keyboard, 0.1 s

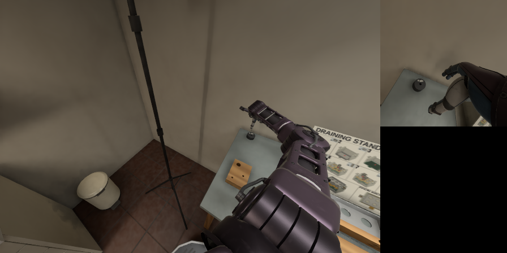R 397 501 578, 9 99 7, 78 -11 61, 72, tips 13 -3 104, 20 81 105, 5 82 105, -8 34 55, -18 33 50. Base. Head -38 42. Camera 698, 0 67 74, 100 0 0

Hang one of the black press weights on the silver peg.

> d1 f5 e1
